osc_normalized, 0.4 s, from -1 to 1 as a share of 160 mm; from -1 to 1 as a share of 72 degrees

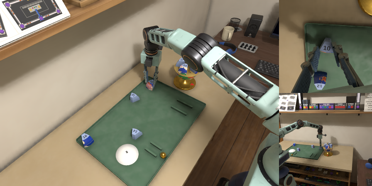R 678 -236 61, 0 0 -100, -95 -32 0, 35. Base. Camera 198 425 791, 45 -53 -72, -78 -63 -3

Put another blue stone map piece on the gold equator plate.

[-0.131, -0.139, 0.384, 0.002, 0.005, 0.244, 0.63, 0.000, 0.000, 0.000]
